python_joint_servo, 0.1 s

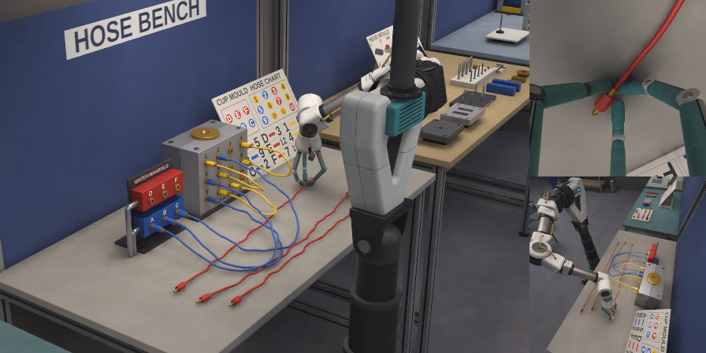R joints 77 63 -113 82 67 -52 22, 585 -576 14, 18 -22 -96, 97 22 13, 13, tips 0 -15 199, 7 5 200, -13 8 200. Torso joints 501. Base. Camera -831 1565 1159, 54 -74 -40, -80 -60 0
arm.servo_j([1.336, 1.095, -1.964, 1.437, 1.173, -0.907, 0.386])
arm.gripper.move(0.013)
arm.move_thumb(0.000, -0.015, 0.199)
arm.move_index(0.007, 0.005, 0.200)
arm.move_middle(-0.013, 0.008, 0.200)
torso.move(0.501)
base.move(0.000, 0.000, 0.000)

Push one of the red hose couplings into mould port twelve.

arm.servo_j([1.330, 1.091, -1.965, 1.431, 1.175, -0.899, 0.385])
arm.gripper.move(0.005)
arm.move_thumb(0.000, -0.012, 0.199)
arm.move_index(-0.001, 0.000, 0.198)
arm.move_middle(-0.008, 0.005, 0.198)
